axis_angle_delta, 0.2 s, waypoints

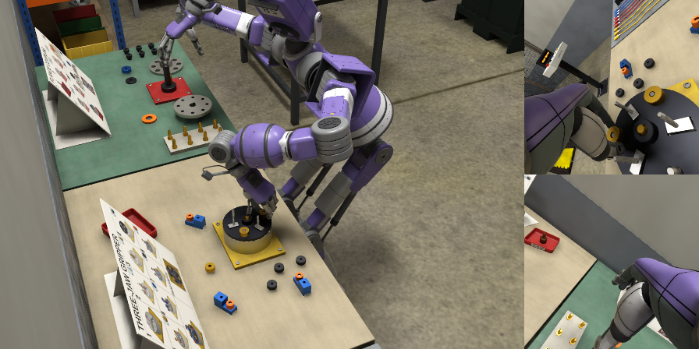R 422 -156 331, 0 0 -100, 100 0 0, 96, tips 15 -12 123, 21 106 124, 4 106 125, -13 107 122. L 396 360 91, -23 -9 -97, 37 -93 0, 13, tips 15 -28 125, 15 -67 126, 7 -44 74, -10 -41 66. Base. Camera 887 1447 1211, -32 -70 -64, -90 43 -2

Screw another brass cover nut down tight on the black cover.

right position: 0.0 0.0 0.0; rotation: 0.62 -0.72 0.33 0.1
left position: 0.0 0.1 -0.1; rotation: 0.00 0.01 -1.00 10.5; gripper: 0.0; thumb: 0.2 -2.0 -0.7; index: 0.3 2.1 -0.7; middle: 0.0 0.0 -0.2; ring: 0.0 0.0 -0.3
base: 0.0 0.0 0.0
